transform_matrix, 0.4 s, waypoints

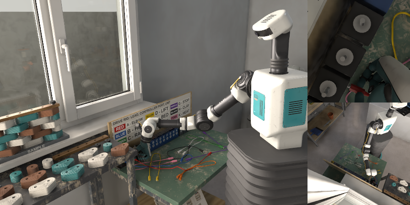R 595 -382 31, 73 28 -63, -50 -41 -76, 1, tips 15 35 105, 19 56 108, 6 45 62, -10 43 56, -22 42 51. Base. Camera 634 899 783, -12 -94 -30, -99 14 -4
matrix: 0.471 -0.501 0.726 0.595 -0.869 -0.406 0.284 -0.382 0.153 -0.764 -0.627 0.031; gripper: 0.001; thumb: 0.015 0.035 0.105; index: 0.019 0.056 0.108; middle: 0.006 0.045 0.062; ring: -0.010 0.043 0.056; little: -0.022 0.042 0.051
base: 0.000 0.000 0.000

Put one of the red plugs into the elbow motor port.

matrix: 0.386 -0.598 0.702 0.608 -0.922 -0.277 0.271 -0.394 0.032 -0.752 -0.659 0.035; gripper: 0.000; thumb: 0.020 0.056 0.093; index: 0.023 0.035 0.092; middle: 0.006 0.045 0.061; ring: -0.010 0.044 0.056
